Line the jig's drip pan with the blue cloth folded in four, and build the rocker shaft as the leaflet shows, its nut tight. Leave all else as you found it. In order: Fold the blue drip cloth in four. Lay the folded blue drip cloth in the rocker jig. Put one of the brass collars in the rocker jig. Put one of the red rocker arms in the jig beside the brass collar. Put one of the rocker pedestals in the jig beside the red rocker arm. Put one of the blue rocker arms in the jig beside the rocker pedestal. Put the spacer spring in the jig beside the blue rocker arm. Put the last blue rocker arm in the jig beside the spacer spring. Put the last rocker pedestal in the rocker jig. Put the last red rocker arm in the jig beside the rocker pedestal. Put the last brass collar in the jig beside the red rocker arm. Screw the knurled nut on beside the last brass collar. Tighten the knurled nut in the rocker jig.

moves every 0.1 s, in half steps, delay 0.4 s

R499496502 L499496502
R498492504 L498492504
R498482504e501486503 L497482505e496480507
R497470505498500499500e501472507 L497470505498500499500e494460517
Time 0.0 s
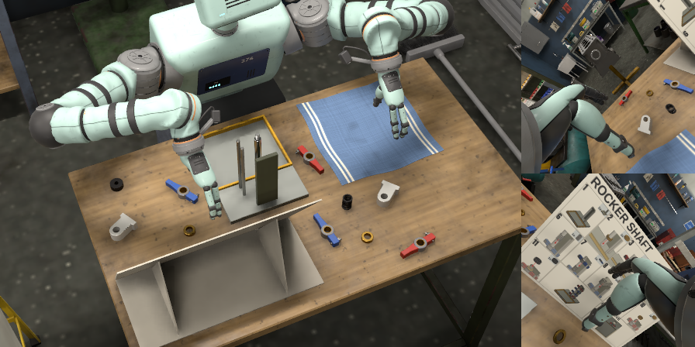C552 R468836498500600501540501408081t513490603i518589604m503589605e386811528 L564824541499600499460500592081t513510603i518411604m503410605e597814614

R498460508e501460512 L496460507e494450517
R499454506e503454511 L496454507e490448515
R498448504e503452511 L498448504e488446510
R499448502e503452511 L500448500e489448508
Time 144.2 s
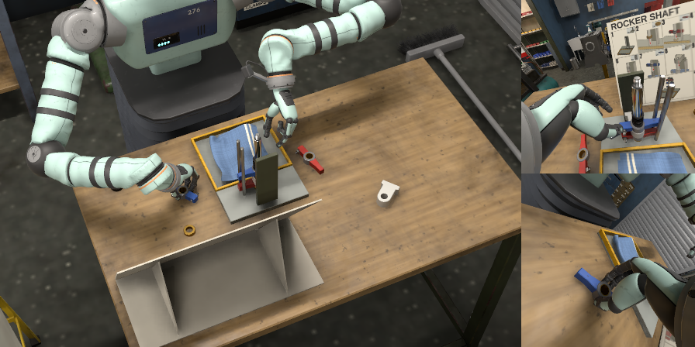C552 R449878535500600499561501579023t513521605i518557606m503555605e372854541 L503847547461584463431500573015t513480604i513441605m505464562e567813619

hold
Rm500496499
Rm500497499
R499498502500494500500
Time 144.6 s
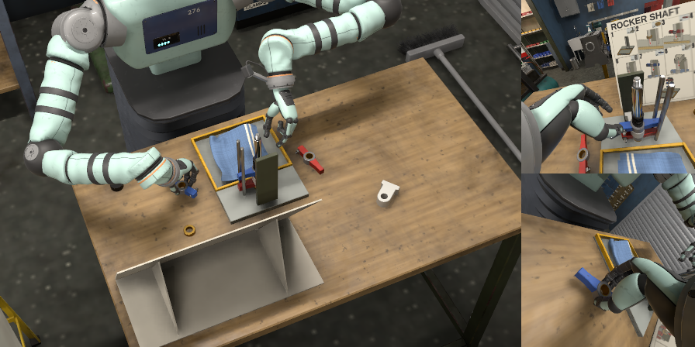C552 R449874535500600499561501579022t513521605i518557606m503555605e372851539 L503847547461584463431500573015t513480604i513441605m505464562e567813619

R501500503500484500500e518502496
R501502503500476500500
R499506502502474501500
R499510502499478502500
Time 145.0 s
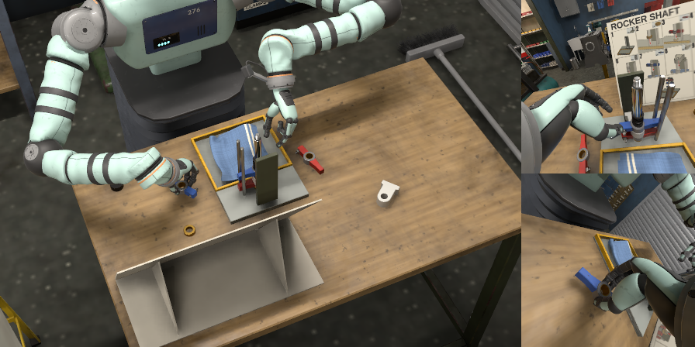C552 R449874535500600499560501580022t513521604i517557605m503555605e372851539 L503847547461584463431500573015t513480604i513441605m505464562e567813619

R500516504499486502500
R498514504500494500500
R496510503
R497506501
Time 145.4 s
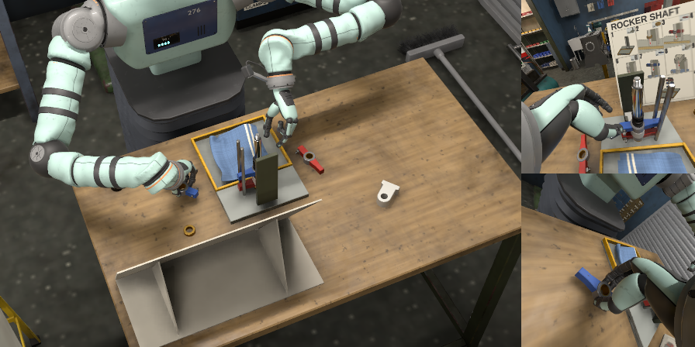C552 R449875535499600500546500589022t513521604i517557605m503555605e375850538 L503847547461584463431500573015t513480604i513441605m505464562e567813618

hold
hold
hold
Rt500507499i500495499m500499500 Lt500506500i500494500
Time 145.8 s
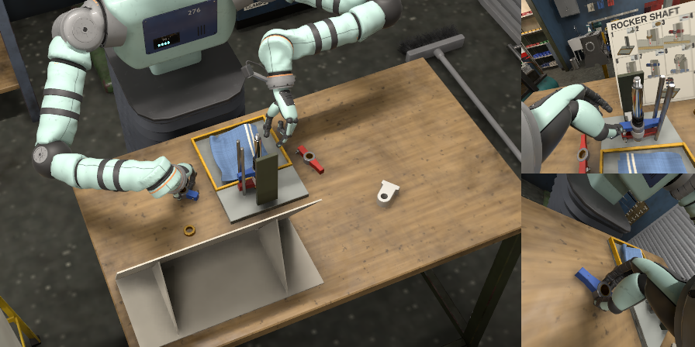C552 R449879535499600499542501591022t513521604i517557605m503555605e376851538 L503847547461584463431500573015t513480604i513441605m505464562e567813618

R499498502t500501500i500500501m500499500 Lt500507500
Rt500499500i500501500m500501500 Li500494500
Rt500499500i500502500m500502500
Rt500498500m500503500
Rt500497500i500503500m500503500
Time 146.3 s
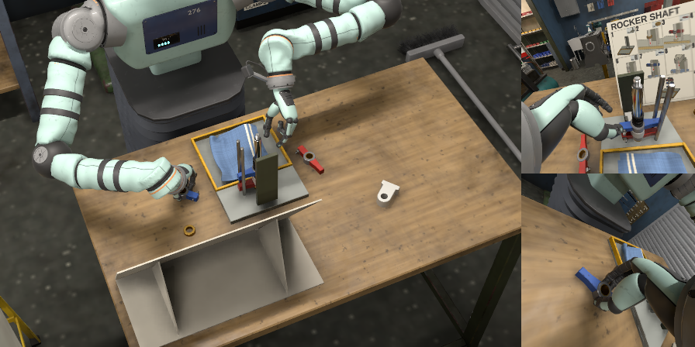C552 R449879535499600499542501591022t513521604i517557605m503555605e376852538 L503847547461584463431500573017t513481604i513440605m505464562e567813618

Rt500493500i500506500m500509500
Rt500494500
Rt500496500
hold
hold
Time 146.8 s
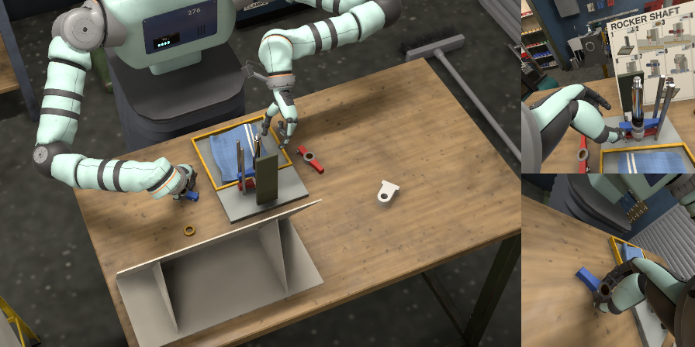C552 R449879535499600499542501591028t513518604i518560606m503558605e376852538 L503847547461584463431500573025t513487604i513434605m505464562e567813618

hold
R499488502m501500500
R499474502
R498456499500502500500 L494502508500508500500
R499440497500508500500 L485514519499522502500
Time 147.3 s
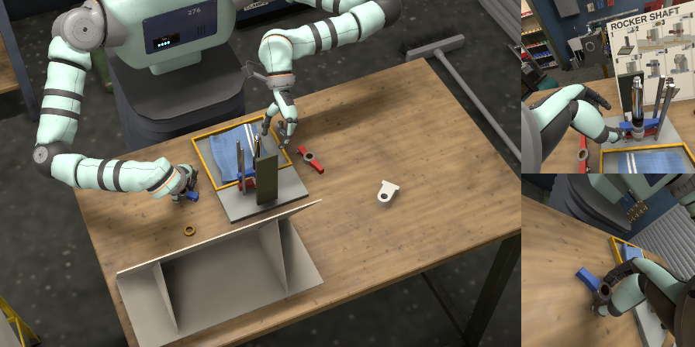C552 R449879535499600499542501591040t513513604i518565606m503566605e376852538 L503847547461584463431500573026t513487604i513434605m505464562e567813618

R505426496500520500500e497466485 L475526527499538502500
R510412494500536500500 L466534532499550502500
R514408489500546500500 L455536531500554500500
R515408483500554500500 L446534526500556500500
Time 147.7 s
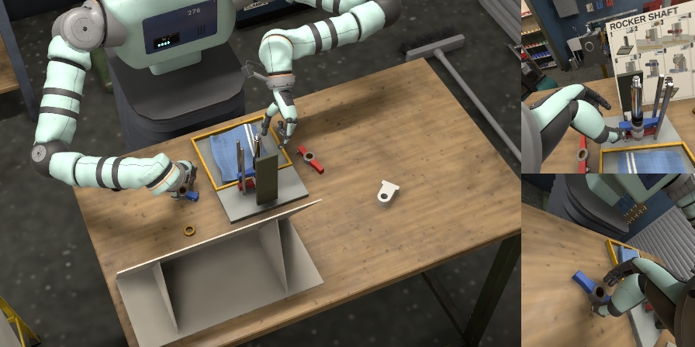C552 R449874535499600499542501591040t513513604i518565606m504566605e376848536 L502848548460584464433500574026t513487604i513434605m505464562e567813619

R516412479500558500500 L434530518500558500500
R515420476501560498500e494458490 L420524510500558500500
R517424475501560498500e496462491 L407518497501554498500
R519428476498560499500e500454491 L400516480499546497500
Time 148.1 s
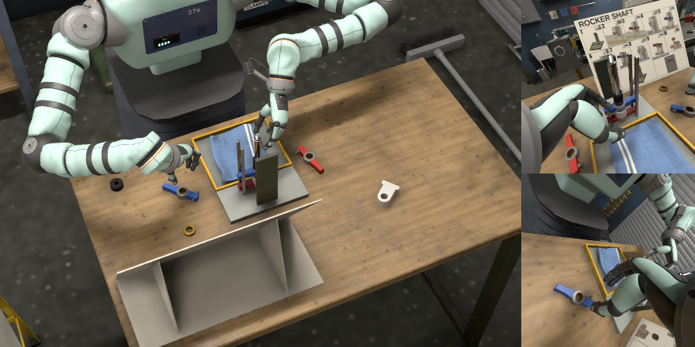C552 R451856533499600499563502577040t513513604i518565606m504566605e374839533 L494855554450584479462500592026t513487604i513434605m505464562e570819626

R520430479498560499500e503450490 L404516459499534497500
R521430482501558498500 L414516440499520497500
R521432482501556498500 L431518428499504497500
R522434480498554499500 L451518425498492499500
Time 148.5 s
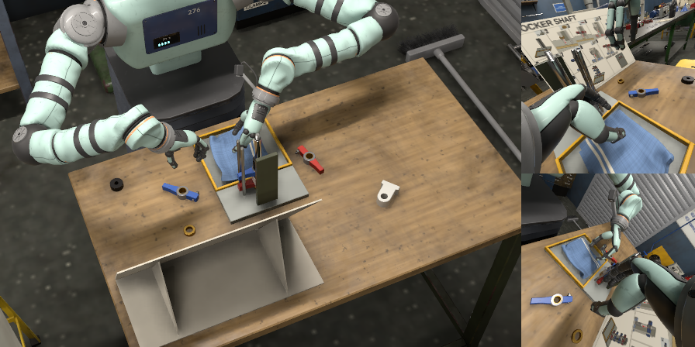C552 R455838527498600500591501542040t513513604i518565606m504566605e372828530 L477861557447585502503500600026t513487604i513434605m505464562e566824617

R519442485498546499500 L468516436498486499500
R514458491498532499500 L486512454498486499500
R508474497498518499500 L496508473498490499500
R504488500500508500500
